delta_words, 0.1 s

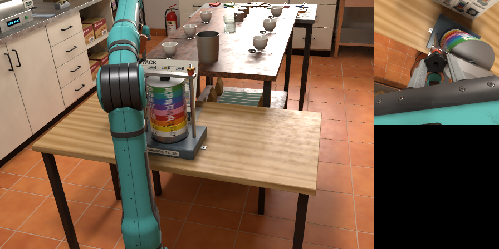R -222 504 1417, 0 100 0, 94 0 34, 41. Base. Camera 876, -3 49 87, 100 6 0

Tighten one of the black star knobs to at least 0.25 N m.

R up 1 away 1 tipaway 0 open 14 B500500500
